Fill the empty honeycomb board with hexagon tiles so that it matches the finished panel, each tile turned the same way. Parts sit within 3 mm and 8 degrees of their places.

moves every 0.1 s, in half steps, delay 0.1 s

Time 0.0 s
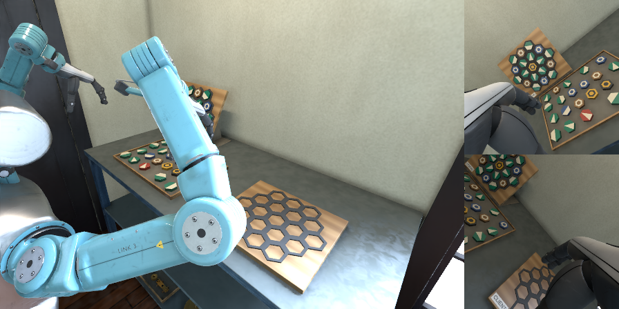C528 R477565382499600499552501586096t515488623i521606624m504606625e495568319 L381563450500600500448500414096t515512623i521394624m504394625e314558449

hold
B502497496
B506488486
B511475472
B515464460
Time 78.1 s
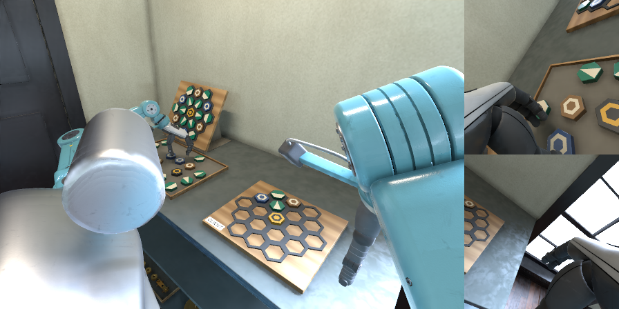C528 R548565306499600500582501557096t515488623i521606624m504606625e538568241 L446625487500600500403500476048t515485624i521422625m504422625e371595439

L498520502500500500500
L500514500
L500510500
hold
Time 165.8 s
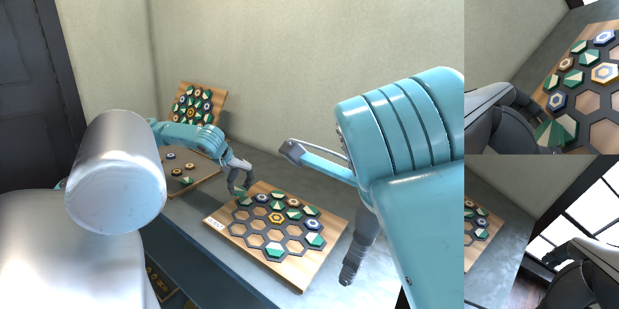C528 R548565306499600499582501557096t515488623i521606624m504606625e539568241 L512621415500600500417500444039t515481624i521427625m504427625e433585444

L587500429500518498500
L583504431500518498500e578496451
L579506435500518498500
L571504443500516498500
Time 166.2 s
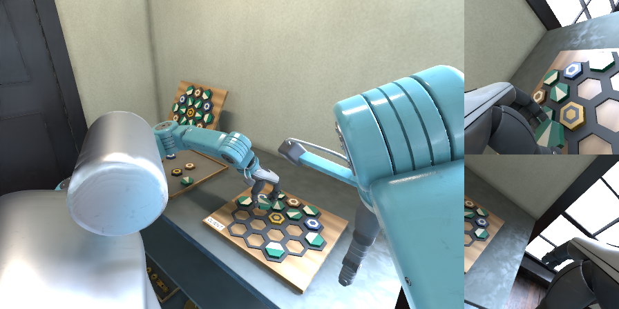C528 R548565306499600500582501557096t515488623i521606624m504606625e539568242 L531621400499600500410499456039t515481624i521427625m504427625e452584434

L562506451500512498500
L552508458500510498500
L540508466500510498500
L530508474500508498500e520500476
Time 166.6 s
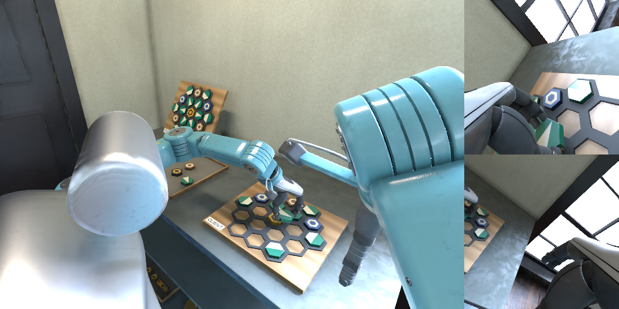C528 R548565306499600499582501557096t515488623i521606624m504606625e539568242 L544622388500600500406500465039t515481624i521427625m504427625e463585424

L522512484
L514516492500502500500
L506520498
L500520500
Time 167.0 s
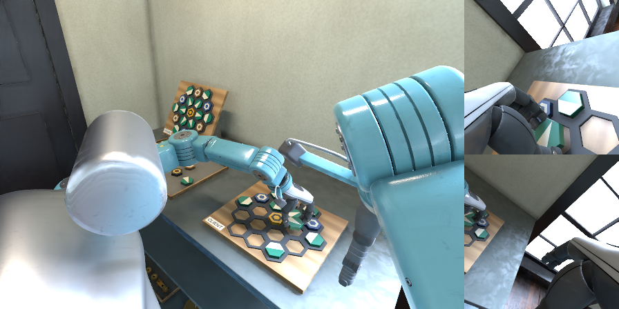C528 R548565306499600500582501557096t515488623i521606624m504606625e539568242 L549625384500600500405500469039t515481624i521427625m504427625e467586420

L500514500500500498500
L500510500
hold
hold
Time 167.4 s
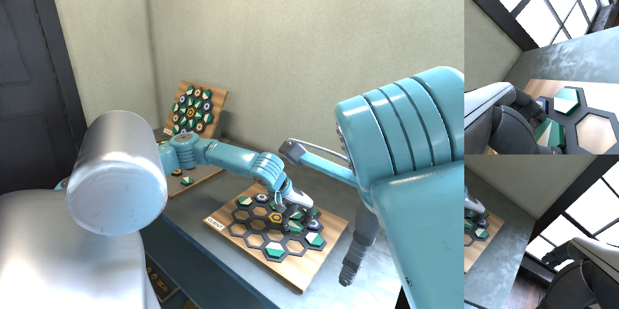C528 R548565306499600500582501557096t515488623i521606624m504606625e539568242 L550628384500600500405500469039t515481624i521427625m504427625e467588420

hold
L500500502
L502500504
L502502502
L500504500500502500500
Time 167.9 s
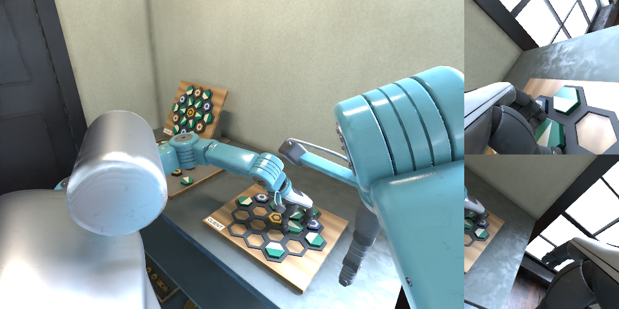C528 R548565306499600500582501557096t515488623i521606624m504606625e539568242 L550629385501600500405501469039t515481624i521427625m504427625e467588421

hold
L500504500
L500504500
hold
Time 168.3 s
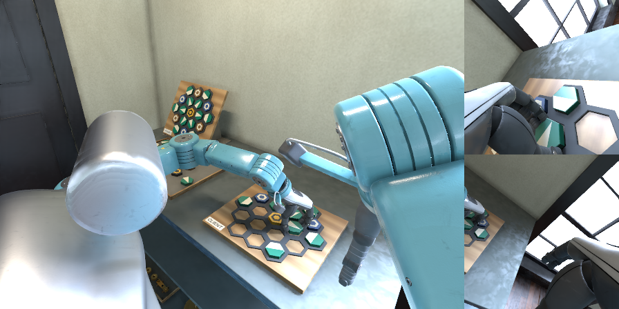C528 R548565306499600500582501557096t515488623i521606624m504606625e539568242 L550629385501600500405501470039t515481624i521427625m504427625e467588421

L498502500
L500502500
hold
hold
hold
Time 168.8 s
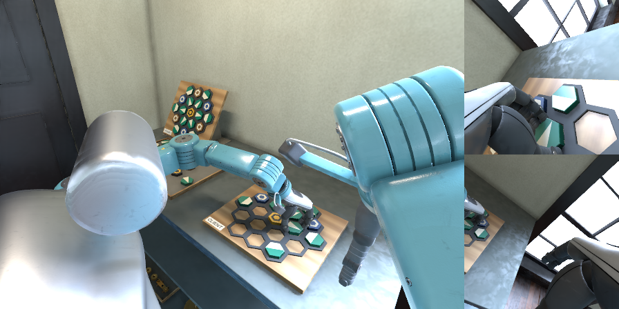C528 R548565306499600500582501557096t515488623i521606624m504606625e539568242 L550630385501600500405501470041t515482624i521426625m504426626e467589421

Lt500493499i500504499m500503499
Lt500501500i500501500m500501500
Li500499500m500499500
Lt500501500i500498500m500498500
Lt500502500i500498500m500497500
Li500498500
Lt500502500m500498500
hold
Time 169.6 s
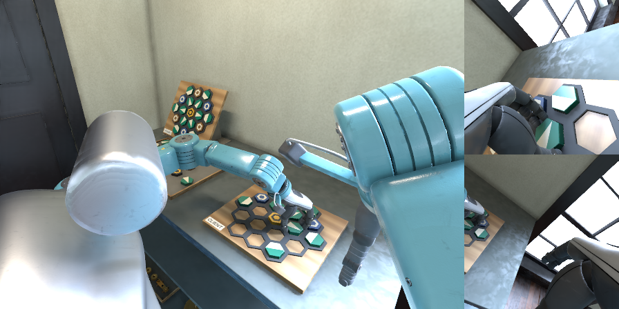C528 R548565306499600500582501557096t515488623i521606624m504606625e539568242 L550630385501600500405501470044t515483624i521424625m504424625e467589421

hold
Lm500499500
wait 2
L500498500
L500494500i500499500
L498488500
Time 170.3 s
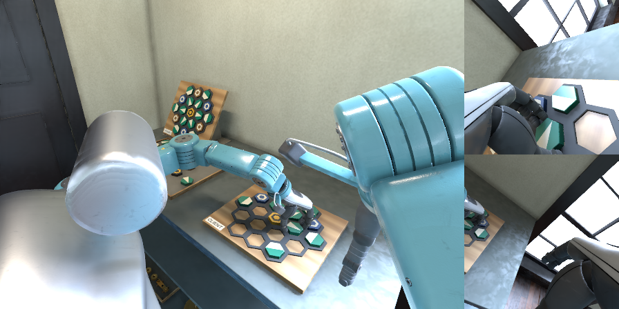C528 R548565306499600500582501557096t515488623i521606624m504606625e539568242 L550630385500600500405501470046t515484624i521423625m504422625e467589421

L498484500t500499500
L500484500m500501500
L502486500
hold
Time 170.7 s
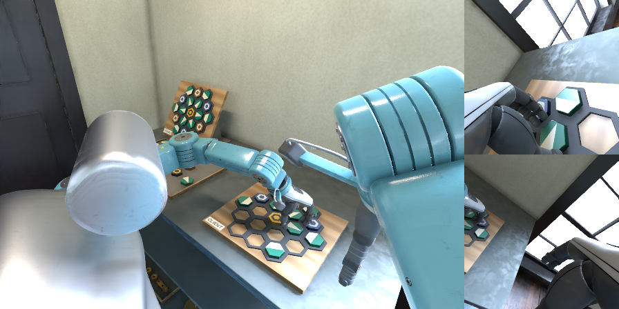C528 R548565306499600500582501557096t515488623i521606624m504606625e539568242 L550627385501600500405501470046t515484624i521423625m504422625e467587421

hold
L500500500
hold
L500498500
L500492500
L498486502
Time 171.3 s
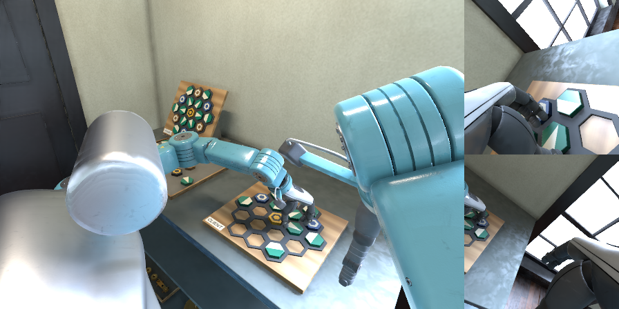C528 R548565306499600500582501557096t515488623i521606624m504606625e539568242 L550626385501600500405501470046t515484624i521423625m504423625e467587421

L494486508500502500500
L488486516500504500500
L478490524500508500500
L468492534500512502500e464496538
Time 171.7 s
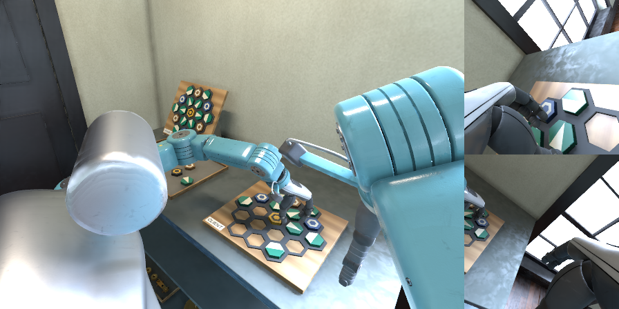C528 R548565306499600500582501557096t515488623i521606624m504606625e539568242 L548623387501600500404501472046t515484624i521423625m504423625e465586422

L454496546498516502500
L444498556498518500500
L433498567500520500500
L425498573500524500500
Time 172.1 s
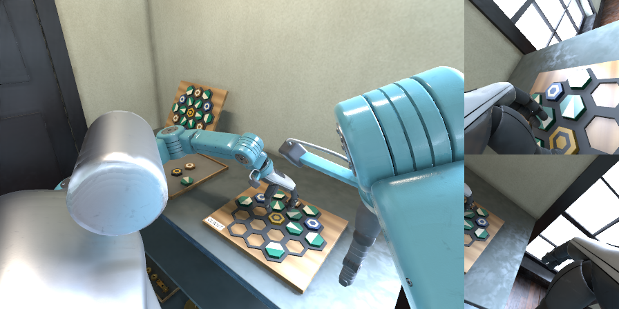C528 R548565306499600500582501557096t515488623i521606624m504606625e539568242 L537622397501600500401501484046t515484624i521423625m504423625e455587432

L423498575500526502500e406512553
L423500575500526502500
L425500573500524502500
L425498573500524502500
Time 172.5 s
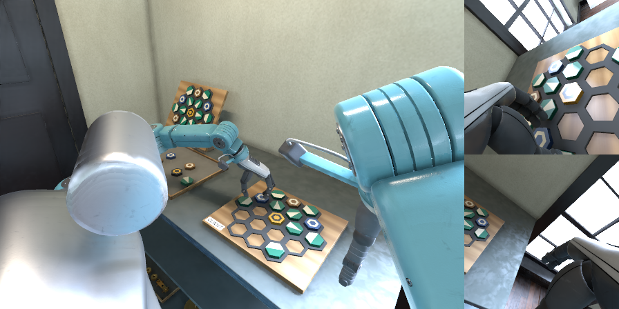C528 R548565306499600500582501557096t515488623i521606624m504606625e539568242 L521622414501600500400501503046t515484624i521423625m504423625e435590444

L425494573500524502500
L427494575500524502500
L427496575500526500500e424506507
L427500573500526500500
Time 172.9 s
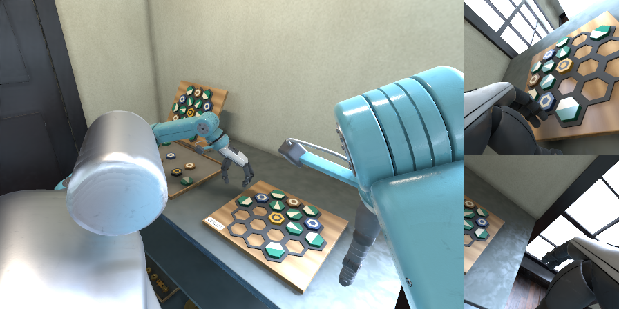C528 R548565306499600500582501557096t515488623i521606624m504606625e539568242 L504621430500600500402500520046t515484624i521423625m504423625e416594448

L427500573500524502500
L427502573500524502500
L427502575500526502500
L425504575500526502500
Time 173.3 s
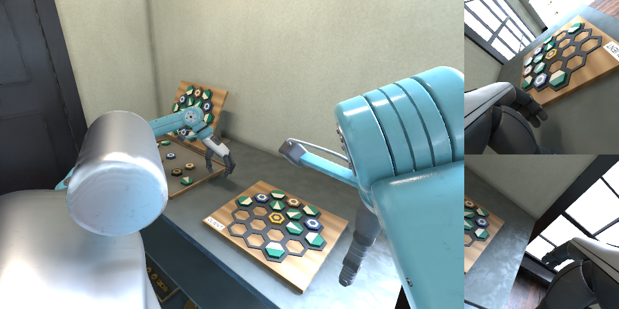C528 R548565306499600500582501557096t515488623i521606624m504606625e539568242 L489621445500600500408501538046t515484624i521422625m504423625e402596448

L425506573500526502500
L425506571500524500500
L429504569502522500500e484494498
L437504565502522502500
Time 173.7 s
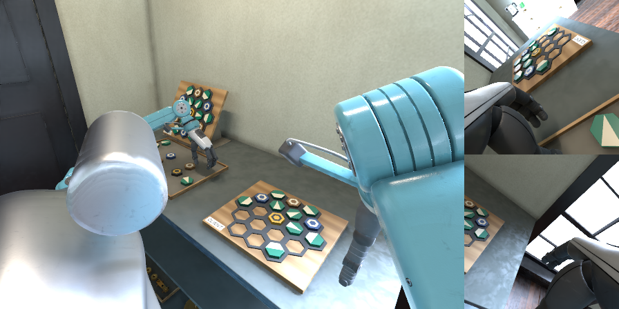C528 R548565306499600500582501557096t515488623i521606624m504606625e539568242 L472622461501600499416501555046t515484624i521422625m504423625e395597448

L447506558502520502500
L456510548500516502500
L464510538500512502500
L474510528502508502500
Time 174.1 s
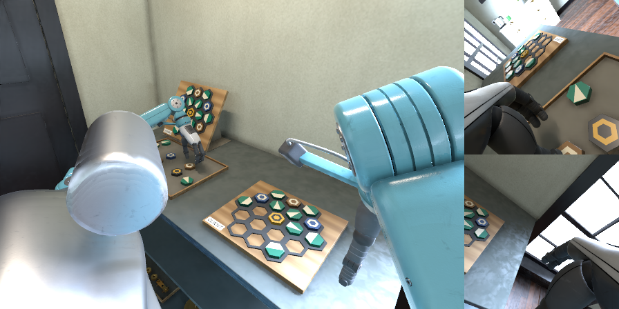C528 R548565306499600500582501557096t515488623i521606624m504606625e539568242 L461623473500600499424501565046t515484624i521422625m504423625e395597448

L484512518502506502500
L492516510
L496520504500502500500
L498520502
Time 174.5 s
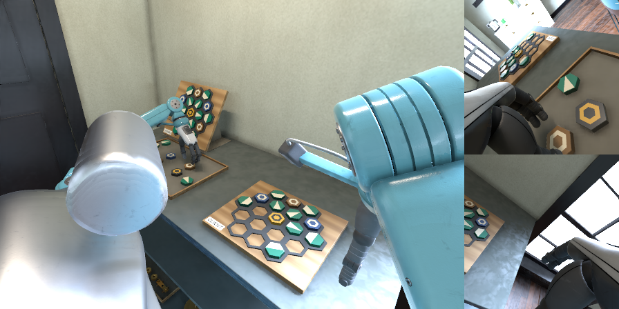C528 R548565306499600500582501557096t515488623i521606624m504606625e539568242 L458626476500600500427500568046t515484624i521422625m504423625e396597448

L500516500
L500512500
hold
hold
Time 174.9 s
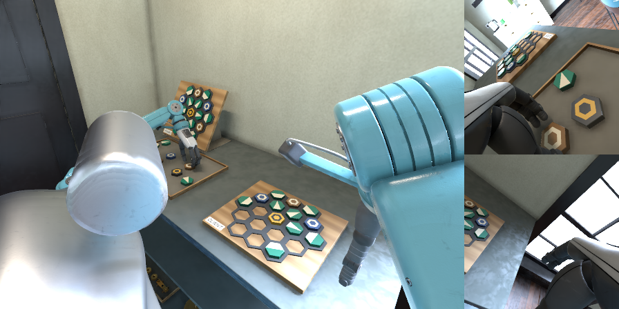C528 R548565306499600500582501557096t515488623i521606624m504606625e539568242 L458629476500600500427500569046t515484624i521422625m504423625e395598448

hold
L500502500t500502500i500498500m500497500
L500504500
L500506500m500498500
L500508500
L500510498
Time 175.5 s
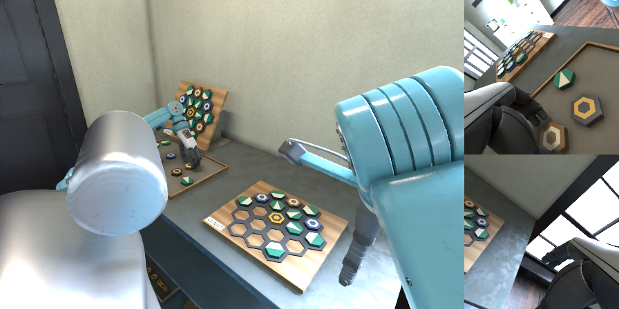C528 R548565306499600500582501557096t515488623i521606624m504606625e539568242 L458630476500600500427500568049t515485624i521421625m504421625e395598448

L500512498
L500512498
L500508500
L502506500
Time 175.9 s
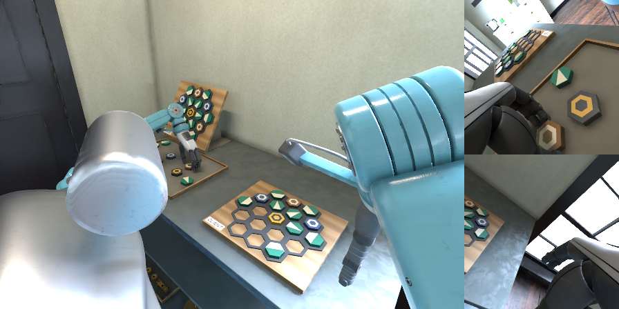C528 R548565306499600500582501557096t515488623i521606624m504606625e539568242 L458632476500600500427500568049t515485624i521421625m504421625e394599447

L502504500
L500504500
hold
hold
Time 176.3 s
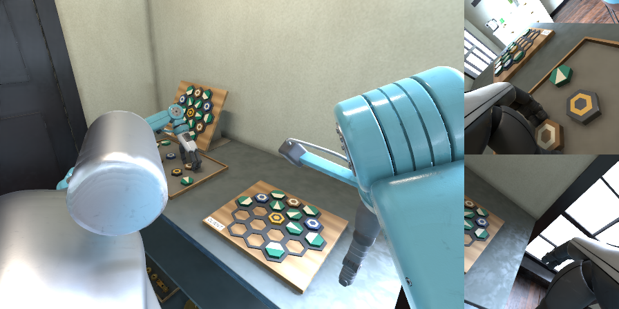C528 R548565306499600500582501557096t515488623i521606624m504606625e539568242 L458633476500600500427500568049t515485624i521421625m504421625e394600447

hold
Lt500495500i500505500m500505500
hold
Lt500495500i500505500m500505500
Lt500499500i500505500m500505500
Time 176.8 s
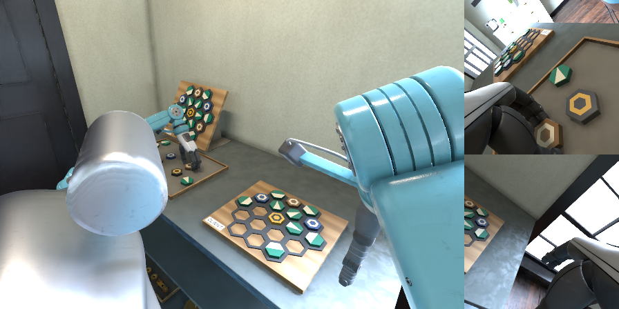C528 R548565306499600500582501557096t515488623i521606624m504606625e539568242 L458633476500600500427500568042t515482624i521425626m504425625e394600447

Lt500497500i500502500m500501500
Lt501492499i499504499m500501499
Lt501486498i499507499m500502499
Lm500504499
Lt501486497i500509498m500506499
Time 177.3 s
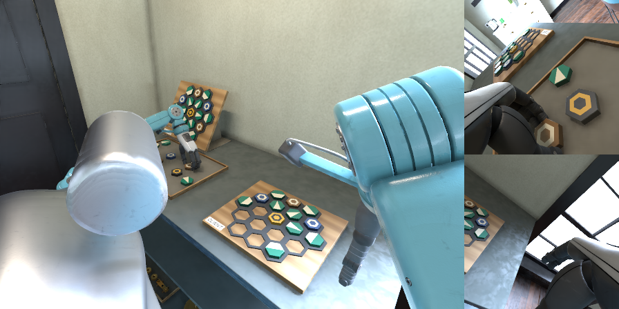C528 R548565306499600500582501557096t515488623i521606624m504606625e539568242 L458633476500600500427500568040t515480624i521426626m504425625e394600447

Li500510498
hold
hold
L500494500
L500486500
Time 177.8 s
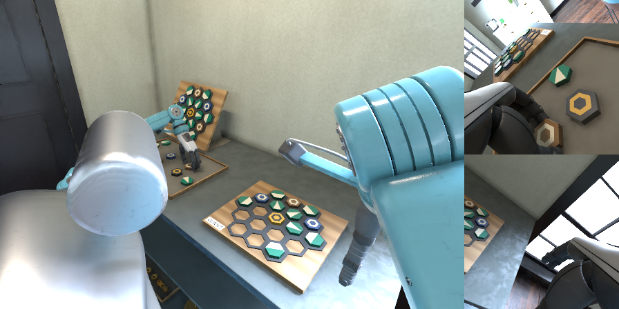C528 R548565306499600500582501557096t515488623i521606624m504606625e539568242 L458633476500600500427500568039t515481624i521427625m504426625e394600447

L500476500
L500470500
L506470494
L512474486
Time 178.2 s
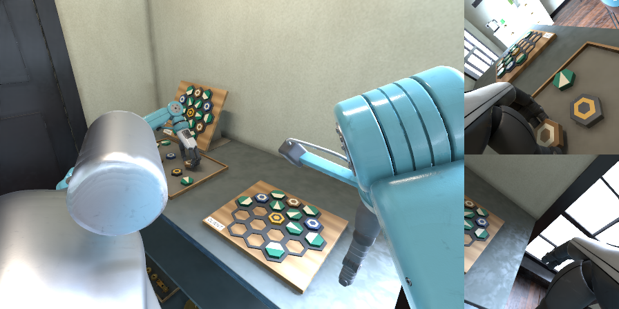C528 R548565306499600500582501557096t515488623i521606624m504606625e539568242 L458629476500600500427500569039t515481624i521427625m504426625e395598448

L522480472
L532484460e498492500
L544486448
L555488436
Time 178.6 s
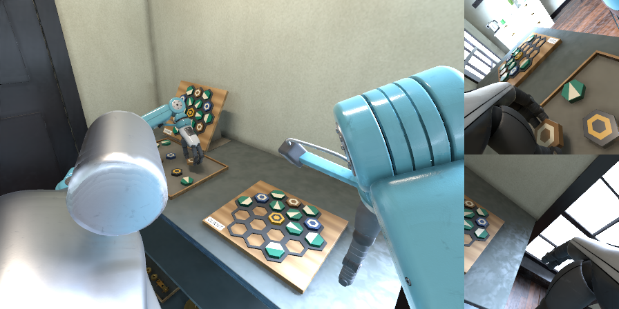C528 R548565306499600500582501557096t515488623i521606624m504606625e539569242 L462624470500600500427500569039t515481624i521427625m504426625e396597448

L563490425500498500500
L571490419
L573492415t500486498
L573494413e540494502
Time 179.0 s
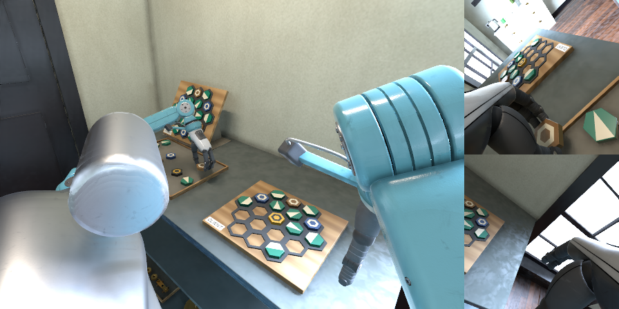C528 R548565306499600500582501557096t515488623i521606624m504606625e539569242 L476622455499600500426499568039t515481624i521427625m504426625e400597448

L571494411
L569494409
L571498411
L573498413e564492497
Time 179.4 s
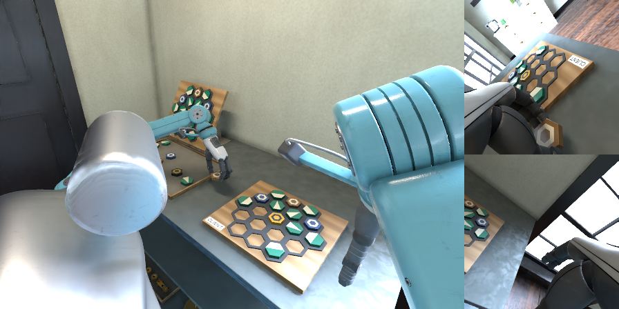C528 R548565306499600500582501557096t515488623i521606624m504606625e539568242 L491621436499600500427499568039t515481625i521427625m504426625e410596449

L573496413
L571498413
L569500415500498498500
L569502417e572488477
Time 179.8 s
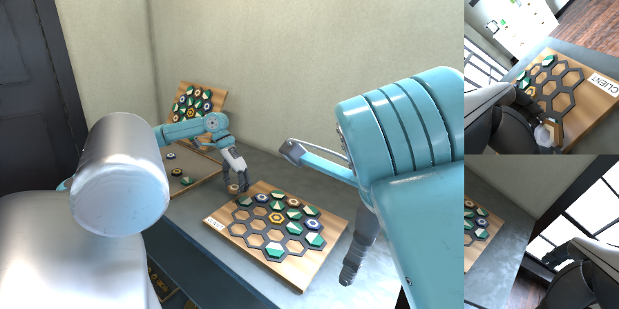C528 R548565306499600499582501557096t515488623i521606624m504606625e539569242 L507620417499600500427499568039t515481625i521427625m504426625e425595447

L571502417
L571500415
L573500415
L573500415e578486451
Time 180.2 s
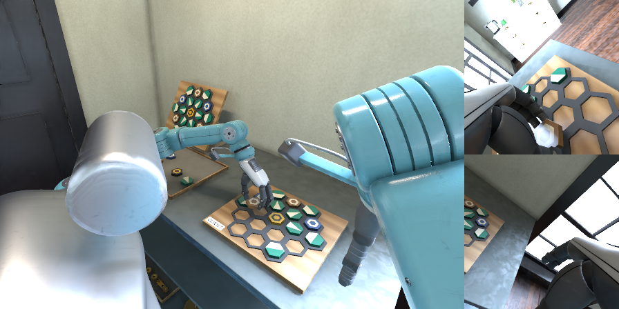C528 R548565306499600500582501557096t515488623i521606624m504606625e539568242 L522621399499600500426499567039t515481625i521427625m504426625e442592441

L569502419
L563502423
L555506434
L546506444
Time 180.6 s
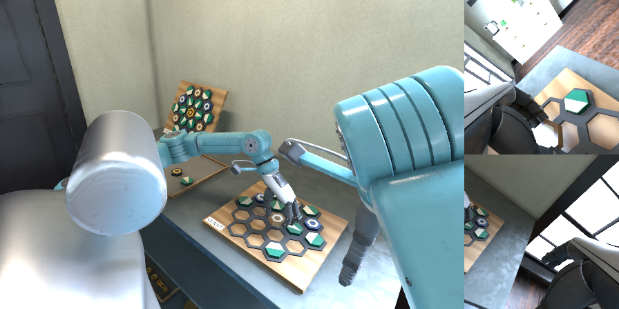C528 R548565306499600499582501557096t515488623i521606624m504606625e539568242 L537621381499600500426499567039t515481625i521427625m504426625e459590429

L536508458500498498500
L526512468e522496474
L516516480
L508518488
